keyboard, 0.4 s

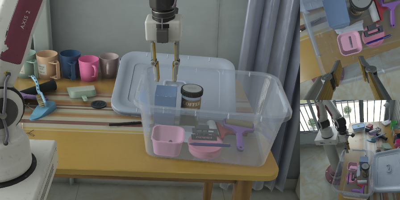R 68 497 1133, 9 99 9, 99 -8 -14, 39. Camera 779, 2 46 89, 100 -4 0

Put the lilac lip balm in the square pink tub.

> a26 r10 s23 z61
